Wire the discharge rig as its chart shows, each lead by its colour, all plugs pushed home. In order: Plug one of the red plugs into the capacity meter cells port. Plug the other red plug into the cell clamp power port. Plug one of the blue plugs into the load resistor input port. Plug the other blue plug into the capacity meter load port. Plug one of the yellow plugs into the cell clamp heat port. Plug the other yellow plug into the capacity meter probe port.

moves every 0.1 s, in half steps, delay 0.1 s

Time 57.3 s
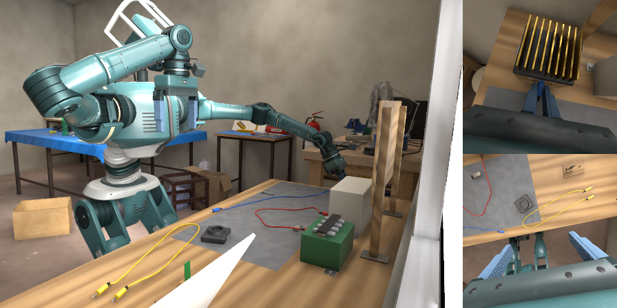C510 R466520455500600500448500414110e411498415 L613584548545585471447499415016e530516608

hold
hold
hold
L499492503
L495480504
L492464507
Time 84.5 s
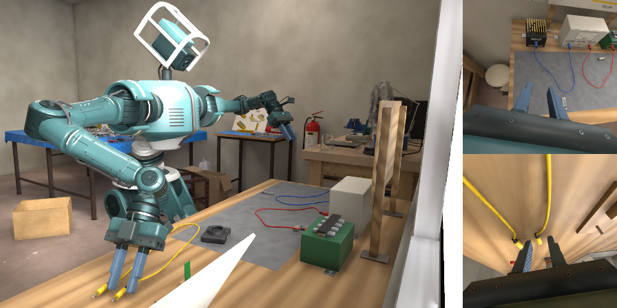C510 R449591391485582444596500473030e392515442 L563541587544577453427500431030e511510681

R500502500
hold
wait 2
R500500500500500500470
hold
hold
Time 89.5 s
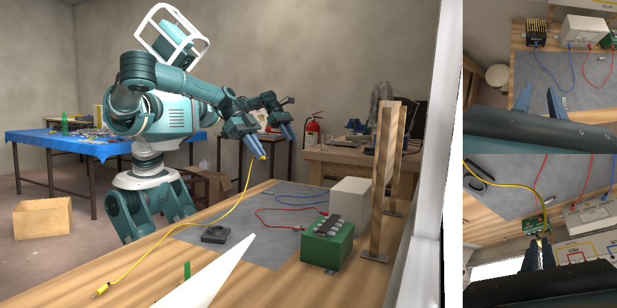C510 R523542479551574455565501576009e444486450 L563541587544577453427500431030e511511681

R531574444506492506500e493538485
R527574439506492505500
R522574436504490505500
R519574433504490507500
R514570433504492507500
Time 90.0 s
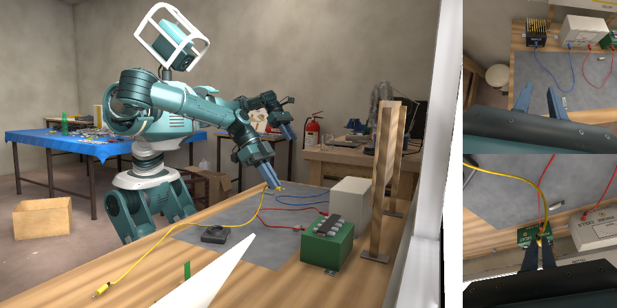C510 R532561465550579464558500581009e443497447 L563541587544577453427500431030e511510681

R513566433504494505500e494528494
R509560430503496503500
R506556427503496501500
R507546435
R510532453500498500500
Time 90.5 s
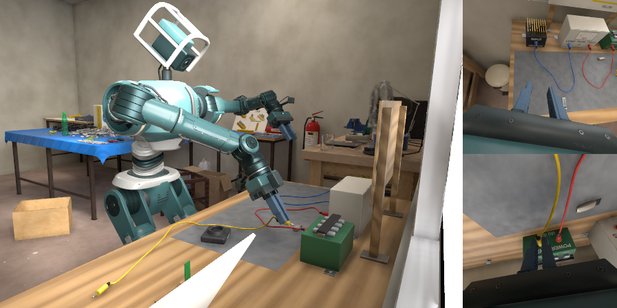C510 R536579447548582470553500585009e442505445 L563541587544577453427500431030e511510681

R514518472
R512510484
R506504492
R501502497
hold
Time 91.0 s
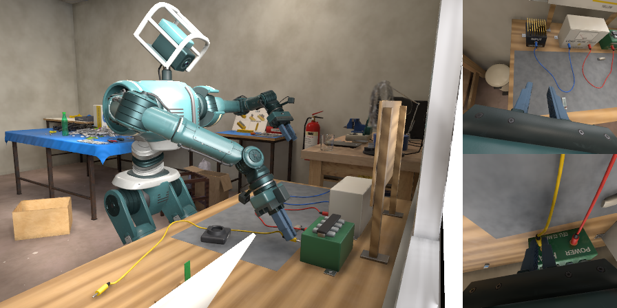C510 R538584439549582470553500585009e443508446 L563541587544577453427500431030e511510681

hold
R504500501
R506500500
R509500501
R507502502
R504502501
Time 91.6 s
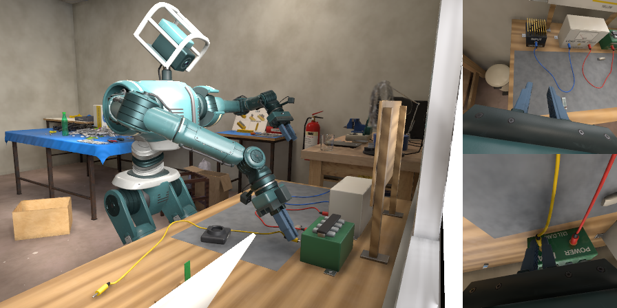C510 R540584439549582470553500585009e445509446 L563541587544577453427500431030e511510681

hold
hold
hold
R499500498
R503500497
R505500496
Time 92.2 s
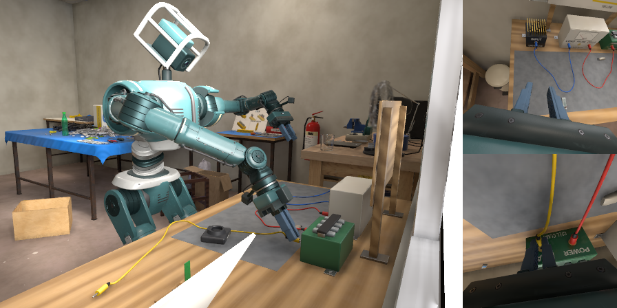C510 R540584439549582470553500585009e445509446 L563541587544577453427500431030e511510681

R506500498
R505498496
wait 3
R507500496
hold
R506498498
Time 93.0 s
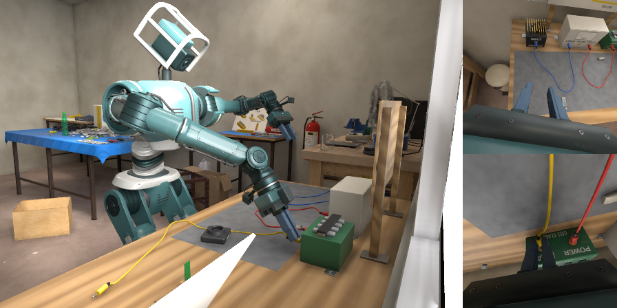C510 R541584439548583470553500585009e446509447 L563541587544577453427500431030e511510681

hold
R507498496
R506496494
R505496494
R505498494
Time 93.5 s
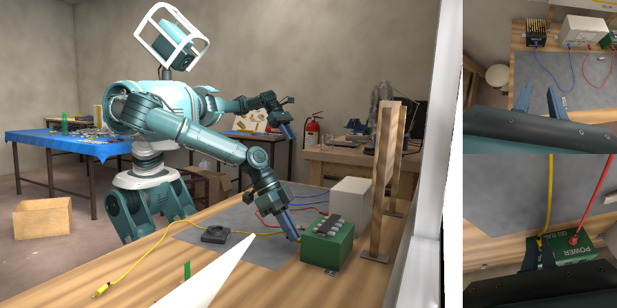C510 R541584439548583471553500585009e446509447 L563541587544577453427500431030e511510681

R505500494
hold
R506500494
R506502494
R507504496
R506502498
R508502498
R508502500
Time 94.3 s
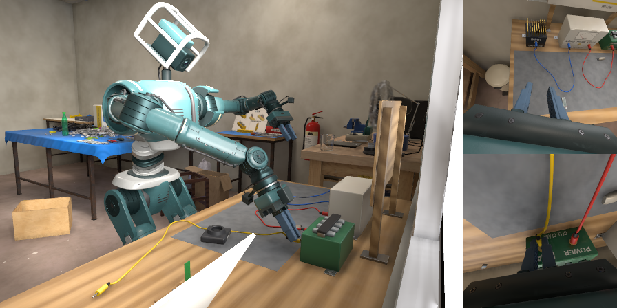C510 R541584439548582470553500585009e446509447 L563541587544577453427500431030e511510681

hold
R509500501
R509498501
R509496501
hold
R509494501
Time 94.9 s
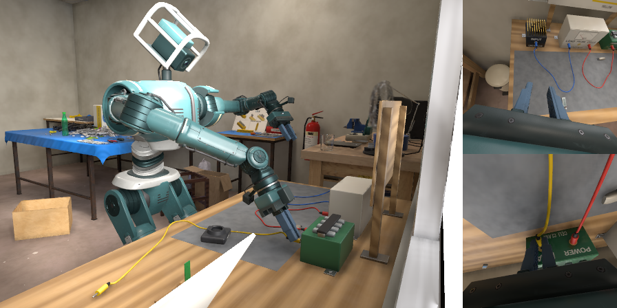C510 R541584439547583470553500585009e446509447 L563541587544577453427500431030e511510681

R508492500
R508492498
R505492494
R504494492
R503496491
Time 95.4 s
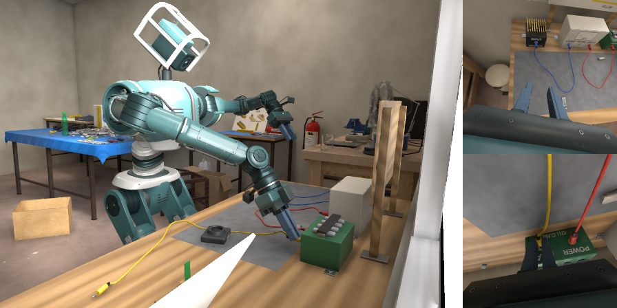C510 R541583439548583470553500585009e446509447 L563541587544577453427500431030e511510681

R506498498
hold
R506498498
R506498498500500500500
R506498498
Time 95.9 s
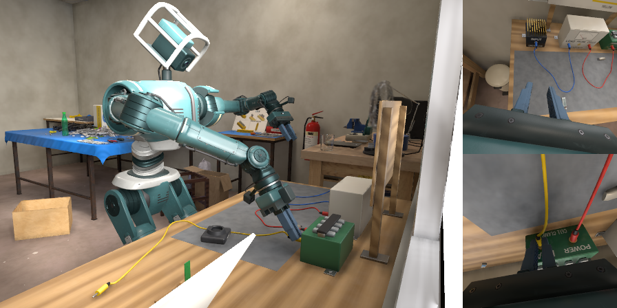C510 R541583438548582470553500585009e446509447 L563541587544577453427500431030e511510681

R508500498
R509500495500500500500
R508500498
R508500498
R509500495500500500500
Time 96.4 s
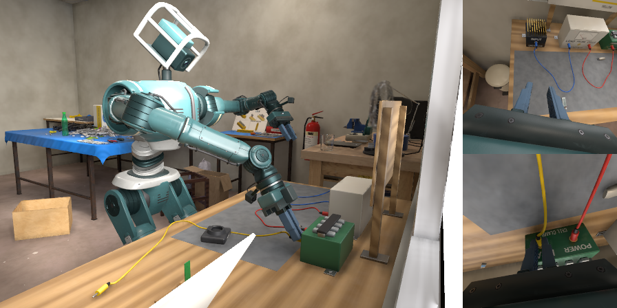C510 R542583438547583470553500585009e447509447 L563541587544577453427500431030e511510681

R509500495
R509500495500500500500
R509500495500500500500
R511500494500500500500
R511502494500500500500
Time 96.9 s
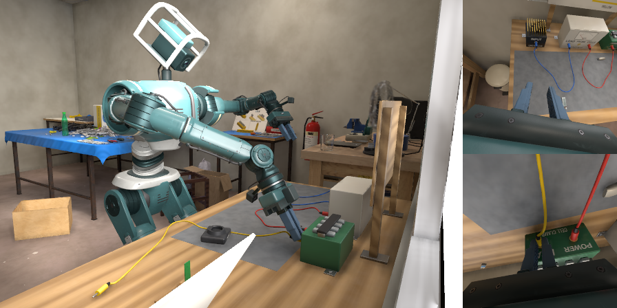C510 R543583438545584471553500585009e448509448 L563541587544577453427500431030e511510681

R510500493500500500500
R512500492500500500500
R512500492500500500500
R511500494500500500500
R509502495500500500500
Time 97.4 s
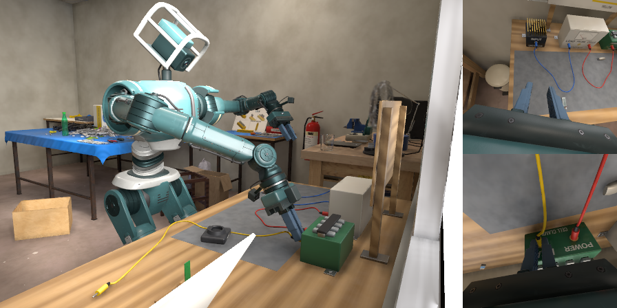C510 R543583437543586472553501585009e449509449 L563541587544577453427500431030e511510681

R511502494500500500500
R510502493500500500500
R510500493500500500500
R510500493500498500500
R510500493500500500500
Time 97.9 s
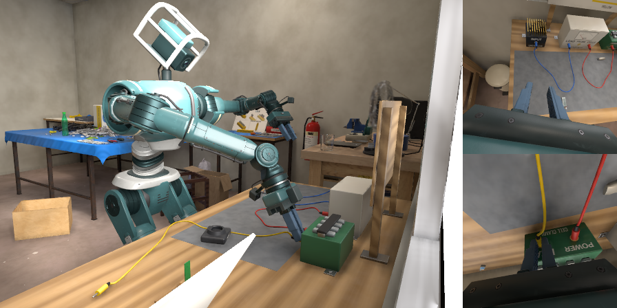C510 R543583437541587473553501585009e450510449 L563541587544577453427500431030e511510681

R510500493500500500500
R510500493500500500500
R510502493500500500500
R510502493500500500500
R502502499500500500500
